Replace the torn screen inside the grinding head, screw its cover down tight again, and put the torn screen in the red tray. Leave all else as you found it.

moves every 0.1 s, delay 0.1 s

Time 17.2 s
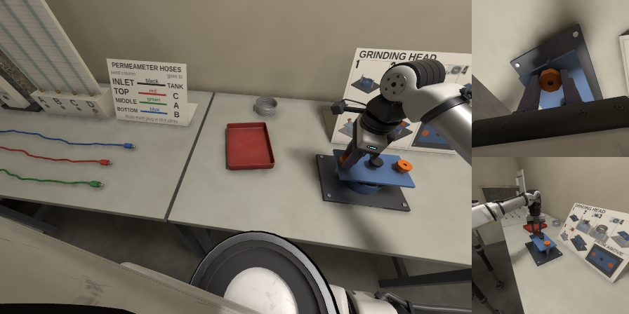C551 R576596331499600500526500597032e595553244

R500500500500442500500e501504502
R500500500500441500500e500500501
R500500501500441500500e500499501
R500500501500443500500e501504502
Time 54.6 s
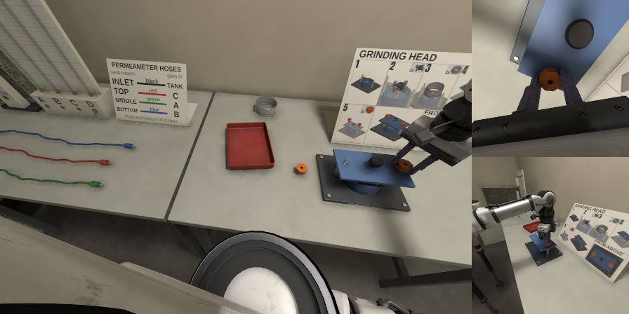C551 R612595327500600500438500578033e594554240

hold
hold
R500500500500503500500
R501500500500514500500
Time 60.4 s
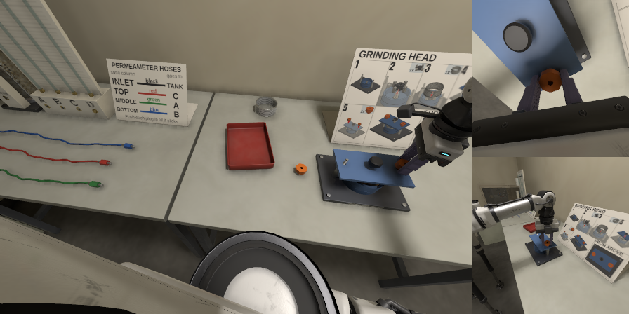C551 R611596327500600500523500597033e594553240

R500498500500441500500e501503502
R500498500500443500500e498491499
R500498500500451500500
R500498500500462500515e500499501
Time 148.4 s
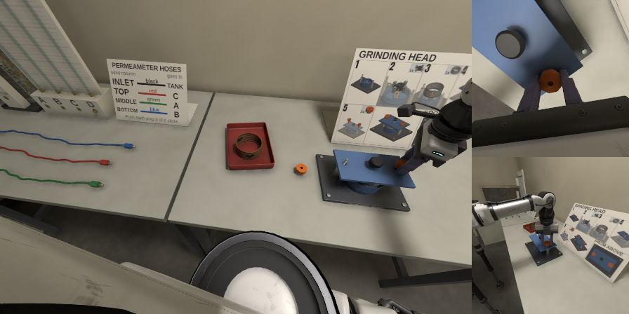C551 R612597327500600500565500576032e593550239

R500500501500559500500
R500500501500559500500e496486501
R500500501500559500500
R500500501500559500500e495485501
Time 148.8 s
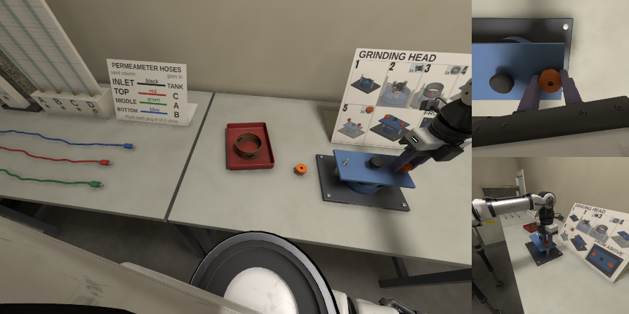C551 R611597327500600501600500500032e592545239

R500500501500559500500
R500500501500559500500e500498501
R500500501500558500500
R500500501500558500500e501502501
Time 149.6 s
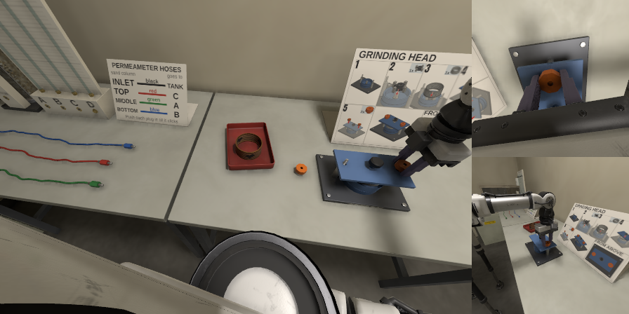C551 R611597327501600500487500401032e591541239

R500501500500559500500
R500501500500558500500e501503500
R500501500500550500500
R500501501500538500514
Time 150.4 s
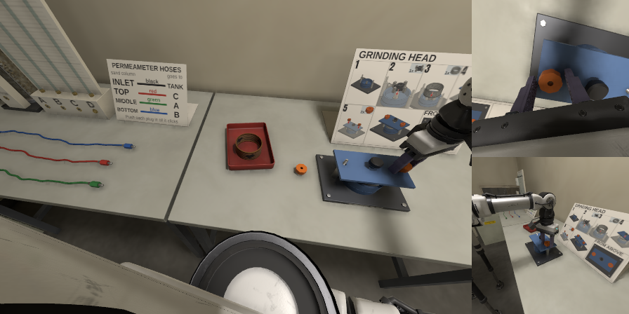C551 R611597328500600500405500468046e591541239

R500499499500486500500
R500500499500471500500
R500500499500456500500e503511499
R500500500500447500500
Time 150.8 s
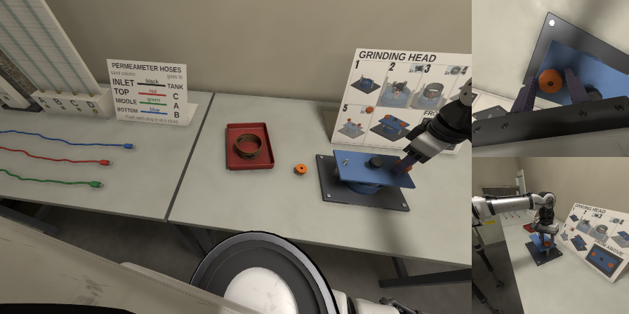C551 R611597327500600500418500442046e591543239

R500499500500443500500e503511499
R500500500500441500500
R500500500500441500500e503510501
R500501500499441500500
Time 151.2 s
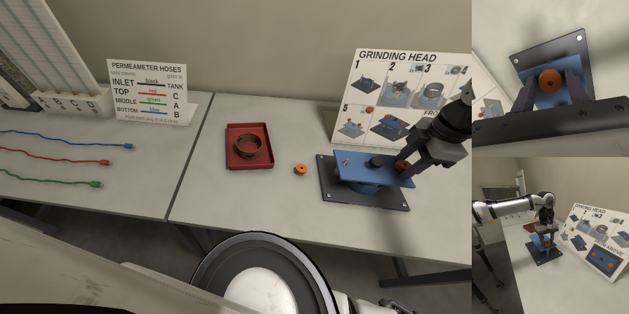C551 R611597327501600501488501401046e593548239

R500500501500441500500e503510503
R500500500500441500500
R500500500500441500500e502509501
R499500500500441500500
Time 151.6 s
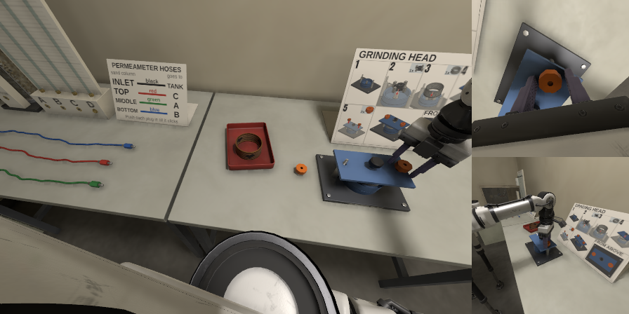C551 R611597327500600501567500426046e594553239

R500500500500441500500e502507503
R500500500500441500500e501502502
R500501500500441500500e498492498
R500501500500441500500
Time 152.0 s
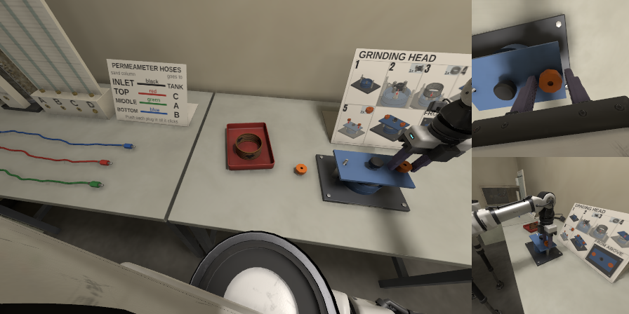C551 R611597326499600501600501502046e595556240

R500500500500442499500e501504501
R500500500500442500500e501506500
R499500500500441500500e500500500
R500500500500441500500e498492498
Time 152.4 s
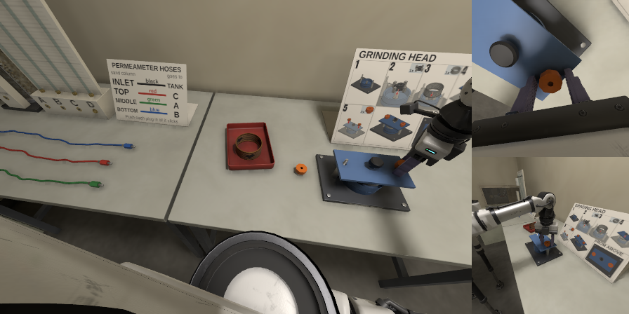C551 R611597326499600500564500577046e595556240

R500499500500441499500
R500499499500441500500e501504501
R500500500500441500500
R500500500500443500500e499494500
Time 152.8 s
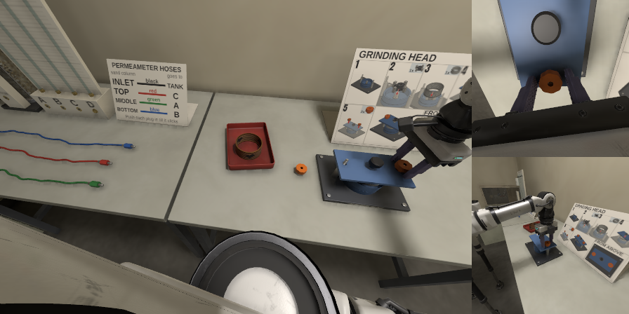C551 R612597327500600500484500599046e595556240

R500501500500451500500e498490499
R501500499500462500460
R500501500500478500460
R500500501500492500460
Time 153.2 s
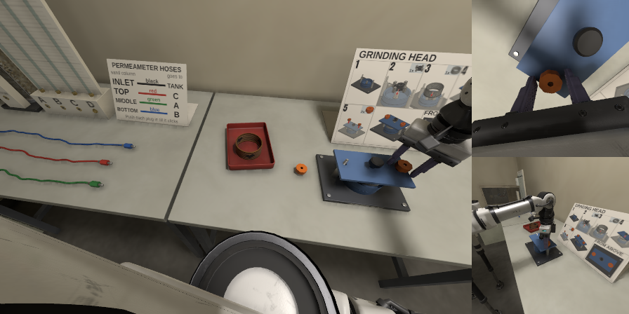C551 R612597327500600499427500569046e594554240

hold
R500500500500500500460
hold
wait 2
R500500500500515500500e499496499
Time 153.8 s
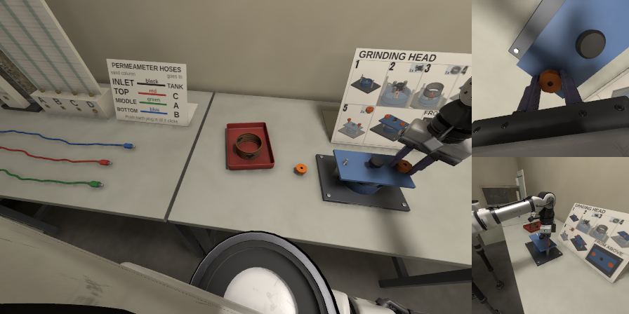C551 R612597327500600499425500567032e595555240

R500500500500531500500e498492498
R500500500500546500500
R500500500500555500500e498491499
R499500500500559500500e497488498
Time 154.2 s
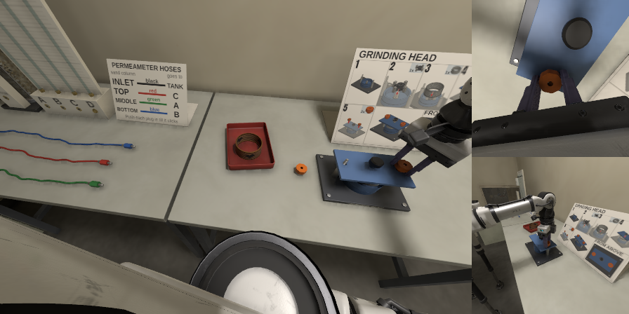C551 R612597327500600499457501590032e594553240

R499500499500560500500
R500500499500560500500e496487497
R500500499500561500500
R500500499500561500500e496486499
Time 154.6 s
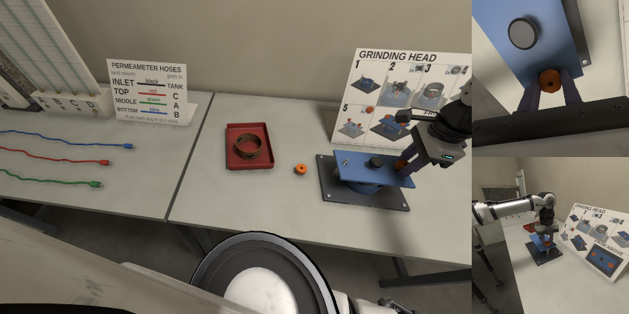C551 R612597327499600500540501591032e593548239

R500500500500561500500
R500500500500561499500e495485500
R500500499500560499500
R500500500500560500500e499498500
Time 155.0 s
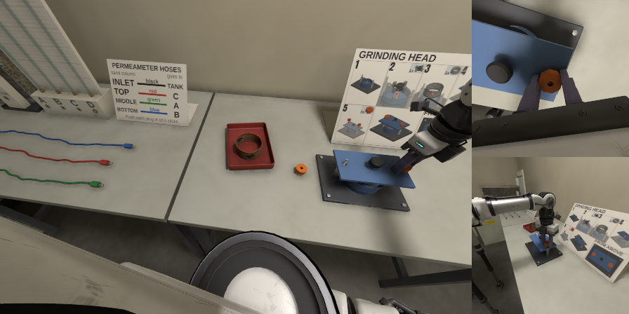C551 R611597326499600501599501516032e591541239

R500500500500561500500
R500500500499561500500
R500500500499561500500e501501502
R500500500500560500500
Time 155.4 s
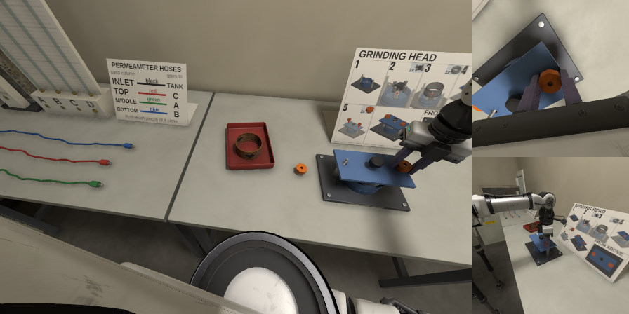C551 R611597327500600501582501442032e591541239

R500500501500560500500e501502501
R501500500500561500500
R501500500500559500500
R500500500500551500500e502505501
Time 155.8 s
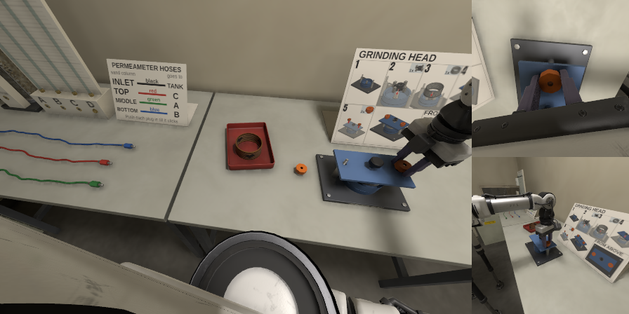C551 R611597327500600501497501400032e590540239

R500500500500543500500
R500500501500537500500
R500500501500534500500
R500500501500531500500
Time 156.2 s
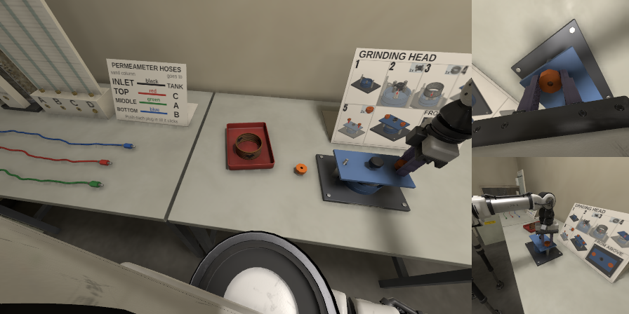C551 R611597327501600500446501416032e591542239

R500500501500529500500e500500501
R500500501500528500500e502505501
R500500501500526500500
R500499500500523500500
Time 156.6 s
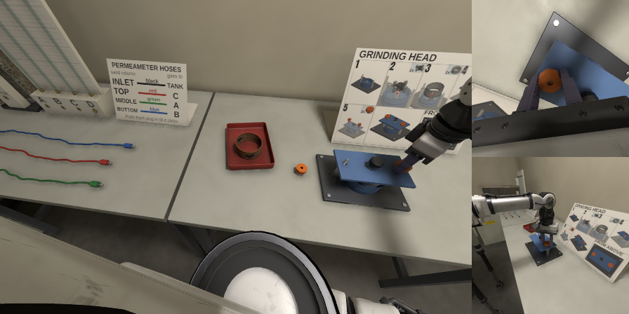C551 R611597328500600500415500448033e591542239

R500499500500519500500
R500499500500512500500
hold
hold
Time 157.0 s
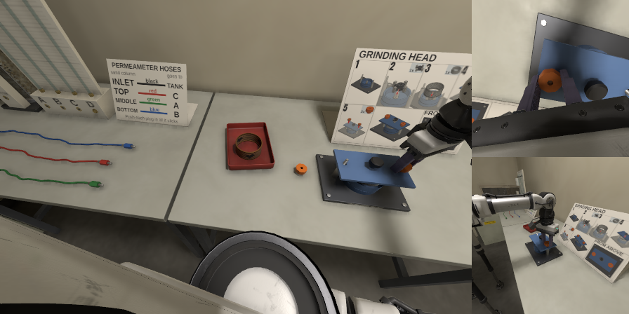C551 R611597328500600500406500467032e591541239

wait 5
R500499500500500500518
hold
hold
hold
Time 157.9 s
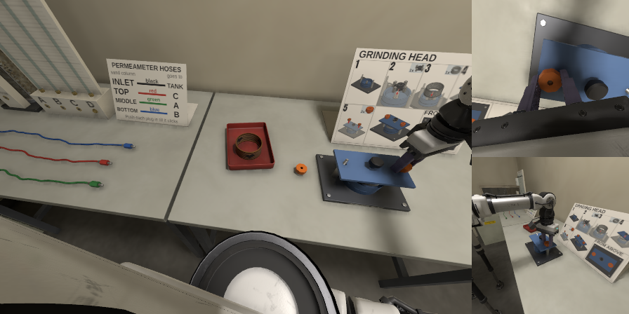C551 R611597328500600499405500468035e591541239

hold
R500500500
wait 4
R500501500
hold
hold
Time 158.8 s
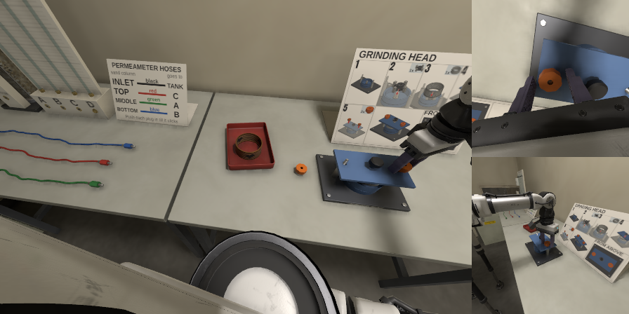C551 R611597328500600499405500468050e591541239

hold
R500494500
R500486499500499500500
R500477499500492500500
R498474500500483500500
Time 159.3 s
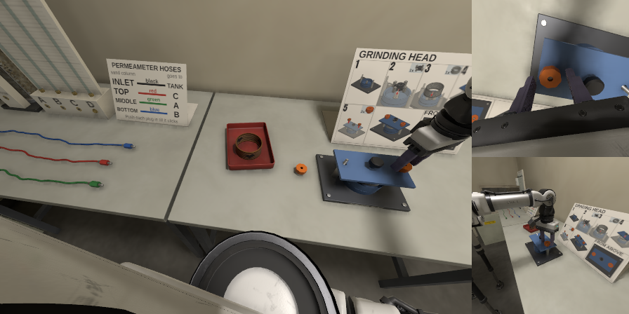C551 R611593328500600499406500466050e590540239

R490480503500475500500e498494502
R479489505500469500500
R466495507500459500500
R457498508500451500500e504509503
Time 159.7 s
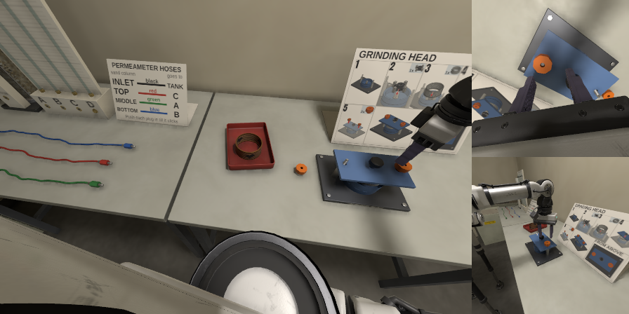C551 R605586329501600500426500432050e590538240

R454500509500447500500e504508506
R453500510500446500500e504508510
R453500509499446501500e505510513
R453499509499446501500e506511517
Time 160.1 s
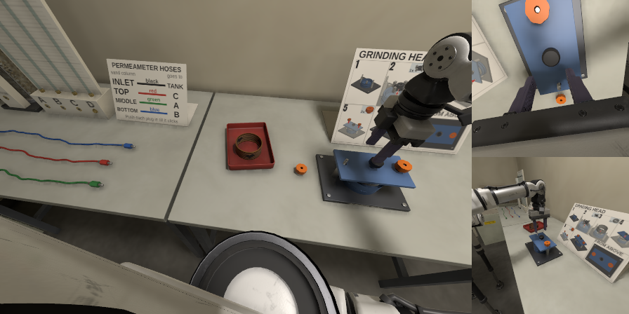C551 R585585332501600501495501400050e591542242

R453499509500446500500e506512518
R453500509500447500500e505511522
R453503507499447501500e500498520
R455507507499447501500e500498520
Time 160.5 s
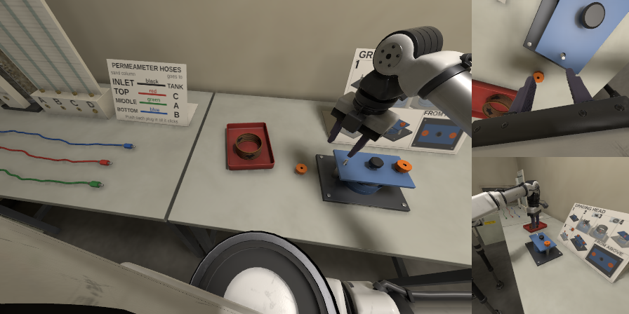C551 R565585334501600501567500426050e593546250

R463519505500447500500e504514519
R474532504500449501500e507528517
R488541502500451501500e507535510
R497541501500454500500e506535504
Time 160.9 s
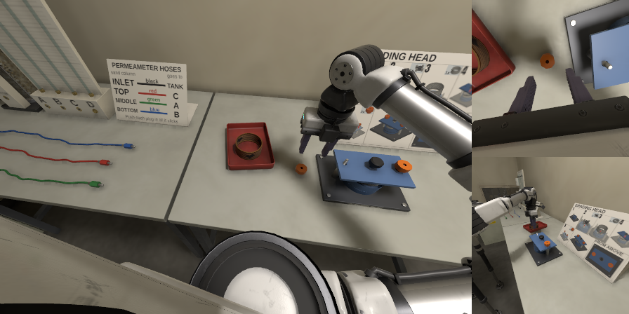C551 R552595336500600500600500492050e594551258

R501532500500465500500e504528501
R501520500500478500500e502517500
R500509500500489500500e501506499
Re500501500
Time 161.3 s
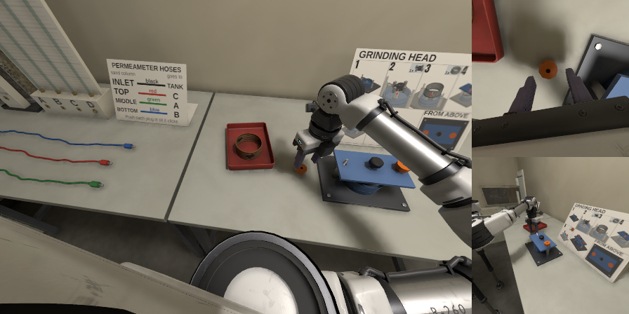C551 R552607336500600500593500536050e596563259

hold
hold
R499504500
R498509500
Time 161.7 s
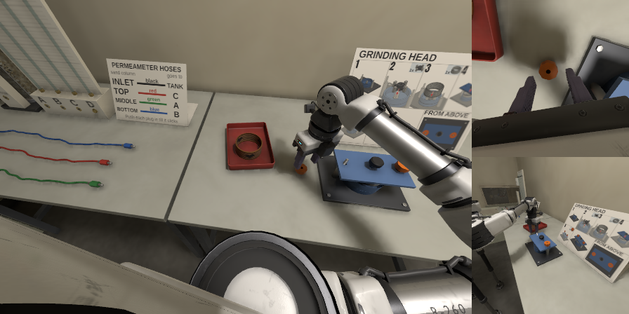C551 R552607336500600500593500538050e596563259

R498515499
R499519499
R500518500
R500513501
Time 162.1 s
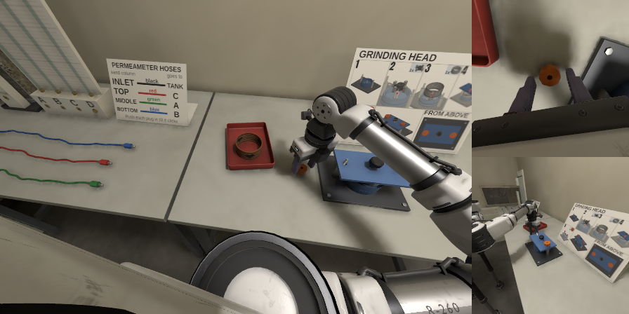C551 R551614336500600500593500538050e596566259

R500507501
hold
R500500500
R500500500500500500460
R500500500500500500460
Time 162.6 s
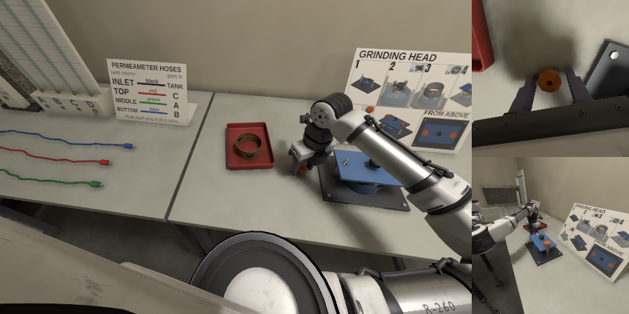C551 R551616336500600500593500537050e596568259

R500500500500500500460
R500500500500500500460
R500500500500500500468
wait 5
R500495500
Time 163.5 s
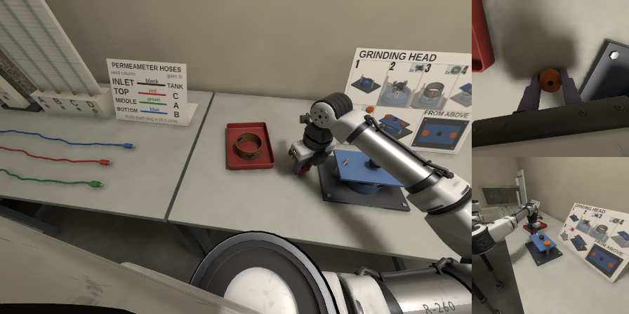C551 R551616336500600500593500537032e596568259

R500490501
R500481500
R500475499e499485500
R500478500e499484500
